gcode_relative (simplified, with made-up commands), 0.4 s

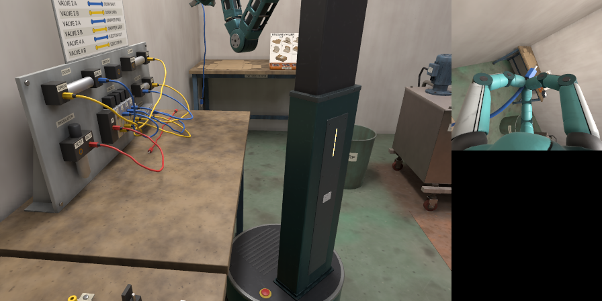R 605 -29 1326, 88 -40 -24, -25 -84 48, 2, tips 0 -12 137, 6 4 134, -9 5 137. Base. Camera -689 864 1290, 71 -56 -42, -63 -78 -2

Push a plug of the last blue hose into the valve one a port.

G91 G1 X0.0 Y0.0 Z0.0 A0.0 B0.0 C0.0 S0.0
